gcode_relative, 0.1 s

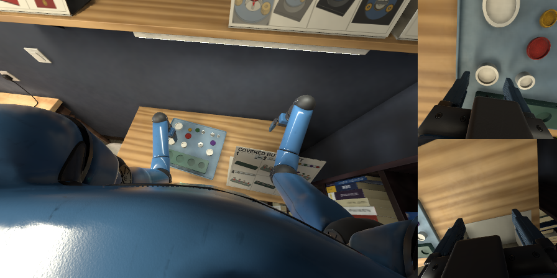R 575 -277 211, 0 0 -100, 0 -100 0, 94. L 440 370 61, 0 0 -100, -5 -100 0, 68. Base. Camera 91 16 892, 44 11 -89, 25 -97 0

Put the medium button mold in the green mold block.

T2 G91 G1 X-0.2 Y0.1 Z-2.2
